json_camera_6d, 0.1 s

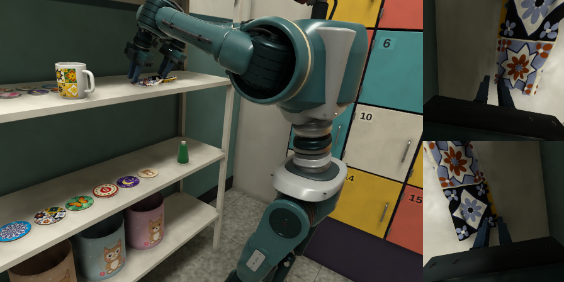R -216 -299 1207, -51 81 29, -75 -58 32, 18. L -307 -249 1064, -40 77 49, 74 59 -32, 18. Camera 1302, 7 -93 -36
{"right": {"position": [-0.216, -0.299, 1.207], "rotation": [-0.429, 0.049, -0.902, -0.746, -0.582, 0.323], "gripper": 0.018}, "left": {"position": [-0.307, -0.249, 1.064], "rotation": [0.541, -0.235, 0.808, 0.740, 0.589, -0.324], "gripper": 0.018}}

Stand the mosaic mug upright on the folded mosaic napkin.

{"right": {"position": [-0.228, -0.303, 1.212], "rotation": [-0.420, 0.056, -0.906, -0.729, -0.615, 0.300], "gripper": 0.018}, "left": {"position": [-0.315, -0.252, 1.068], "rotation": [0.539, -0.235, 0.809, 0.723, 0.622, -0.301], "gripper": 0.018}}
